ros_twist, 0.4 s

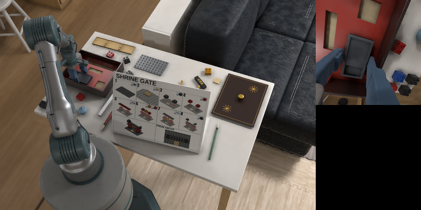R 521 161 33, -9 3 -100, -93 35 9, 62. Base. Camera -528 -422 1376, 56 10 -82, 7 -100 -7

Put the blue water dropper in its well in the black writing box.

twist: {linear: {x: -0.021, y: -0.004, z: 0.107}, angular: {x: 0.01, y: 0.02, z: -0.02}}
gripper: {position: 0.062}
cmd_vel: {linear: {x: 0.000, y: 0.000}, angular: {z: 0.000}}
